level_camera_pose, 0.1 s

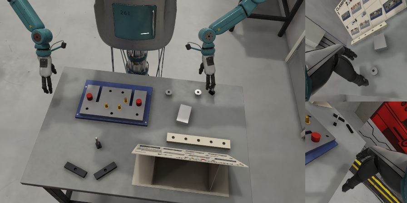R -449 1062 791, 0 100 0, -3 0 -100, 96, tips 15 -12 123, 21 106 124, 4 106 125. L 298 1056 820, 0 100 -1, -30 0 95, 84, tips 15 3 125, 21 -97 126, 4 -96 126. Base. Camera 1180, 3 84 54, 100 -4 0
R388765448500600500497500400096t500500500i500500500m500500500 L574764455500600499470500595084t500500500i500500500m500500500 B500500500

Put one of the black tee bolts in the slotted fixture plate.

L582765456500600500462500593093t500504500i500496500m500496500
